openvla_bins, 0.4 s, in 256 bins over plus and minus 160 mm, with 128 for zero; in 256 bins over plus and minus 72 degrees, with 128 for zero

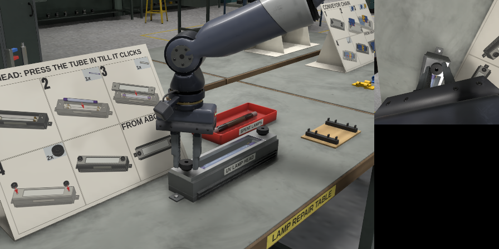R -1 75 869, 0 93 37, -98 -8 19, 28. Base. Camera 1316, 0 -93 -37

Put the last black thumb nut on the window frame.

127 128 127 128 203 158 1 128 128 128
